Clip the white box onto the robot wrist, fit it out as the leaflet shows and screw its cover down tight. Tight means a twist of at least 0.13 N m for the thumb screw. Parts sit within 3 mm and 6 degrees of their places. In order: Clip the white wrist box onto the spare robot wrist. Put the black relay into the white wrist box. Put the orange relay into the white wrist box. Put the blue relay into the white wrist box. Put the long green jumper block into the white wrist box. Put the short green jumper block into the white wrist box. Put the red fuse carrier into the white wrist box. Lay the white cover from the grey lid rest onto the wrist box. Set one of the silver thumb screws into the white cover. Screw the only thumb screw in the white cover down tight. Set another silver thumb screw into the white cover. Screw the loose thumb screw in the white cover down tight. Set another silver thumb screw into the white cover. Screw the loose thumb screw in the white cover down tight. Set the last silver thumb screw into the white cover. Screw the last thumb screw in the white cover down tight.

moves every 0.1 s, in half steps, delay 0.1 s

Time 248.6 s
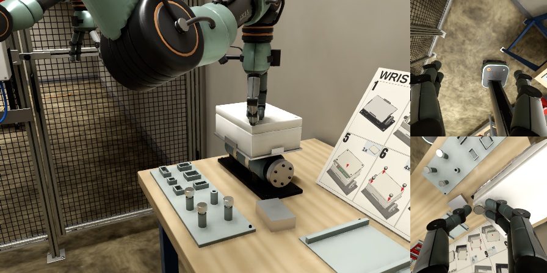C520 R524548422501600500514500599024t500479646i512520647m488520647e483507355 L404534535500600500581500442126t500575645i512426647m488426647e363502473

R499498499500402500500
R499498499500406500500
R499498499500404500500
R499498499500402500500
R499498499500404500500
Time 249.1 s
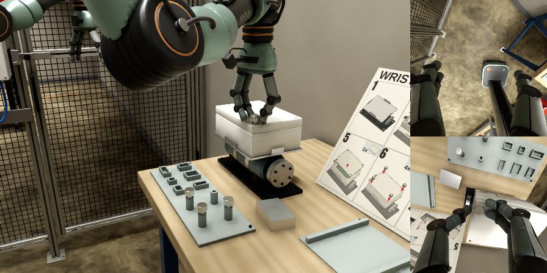C520 R524548422500600501423499564024t500479646i512520647m488520647e483507355 L404534535500600500581500442126t500575645i512426647m488426647e363502473

R499498499500406500500
R497498497500404500500
R497498497501404499500
R499498499501404499500
R499498499500406500500
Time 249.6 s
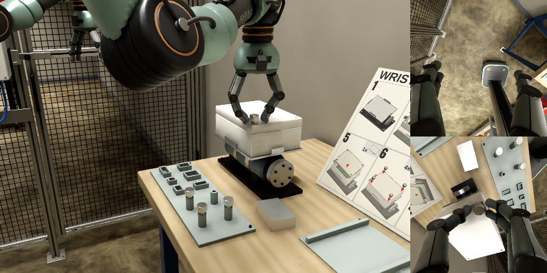C520 R524548421499600501402500479024t500479646i512520647m488520647e483507355 L404534535500600500581500442126t500575645i512426647m488426647e363502473

R499498499500416500500
R497498497500434500500
R497498497500458500500
hold
hold
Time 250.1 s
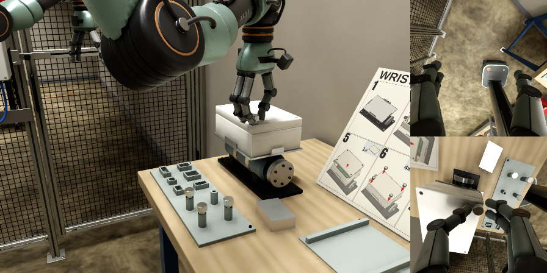C520 R524548421499600501425499434024t500479646i512520647m488520647e483507355 L404534535500600500581500442126t500575645i512426647m488426647e363502473

hold
R497498500t500506500i500495500m500494500
R499496501500506500500
R499496501500530500500t500506500i500495500m500494500
R499498499500558500500t500501499i500495500m500494499
R497500497500582500500i500495500m500494500
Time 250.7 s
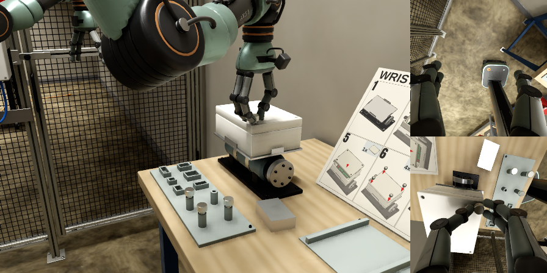C520 R524548422499600501412499453014t500483646i512515647m488513647e483507356 L404534535500600500581500442126t500575645i512426647m488426647e363502473

R497500497500596500500i500495500m500494500
R497498497500602500500t500505498i500499499m500498499
R499498499500604500500t500511497i500496498m500495497
R499498499500602500500t500517494i500493496m500491495
R499498499500602500500t500517493i500491496m500489495
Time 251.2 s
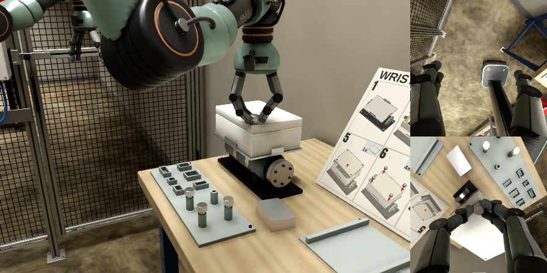C520 R524549422500600501410499544010t500484645i512512646m488511646e483507355 L404534535500600500581500442126t500575645i512426647m488426647e363502473

R496498499500602500500i500490496
R496496499500600500500m500489495
R496496501500602500500t500513495m500490496
R496496501500602500500t500515494m500489495
R497496500500604500500
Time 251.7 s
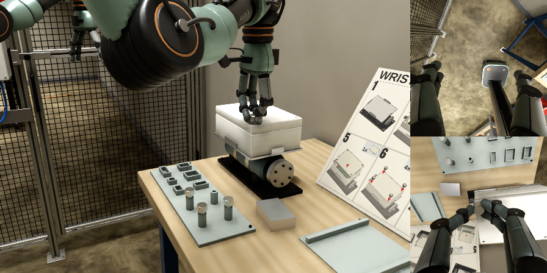C520 R524549422501600501485500599009t500485645i512512646m488511646e482508356 L405534535500600500581500442126t500575645i512426647m488426647e363502473

R497496500500604500500
R497496500500604500500
R497496500501602499500
R497496500501604499500
R499498501500604500500
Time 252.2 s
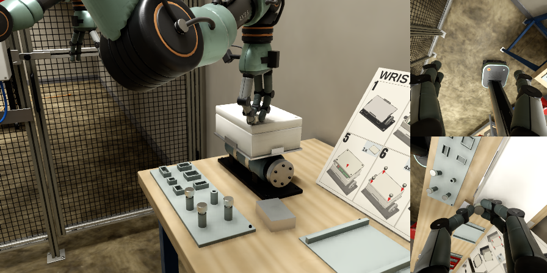C520 R524549422501600500573499568009t500485645i512512646m488511646e482508355 L404534535500600500581500442126t500575645i512426647m488426647e363502473

R499498501500602500500
R500496500500600500500
R500496500500602500500
R500498500500602500500
R500498500501602499500
